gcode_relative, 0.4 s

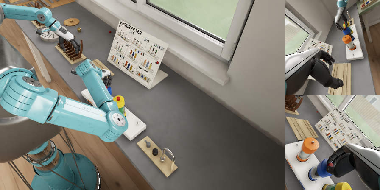R 408 -79 180, -1 0 -100, 97 26 -1, 8, tips 15 34 124, 24 54 125, 6 59 125. L 422 252 234, 0 0 -100, -58 82 0, 62, tips 15 -8 125, 24 -85 126, 6 -85 126. Base. Camera 2 -773 948, 48 49 -73, 71 -70 0

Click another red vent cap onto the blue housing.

T1 G91 G1 X0.1 Y0.0 Z-6.6 A0.0 B0.0 C0.0 S0.0
T1 M100 (thumb) 2.0 12.3 -5.8
T1 M100 (index) -1.5 -5.6 -2.4
T1 M100 (middle) 0.2 -5.6 -2.6
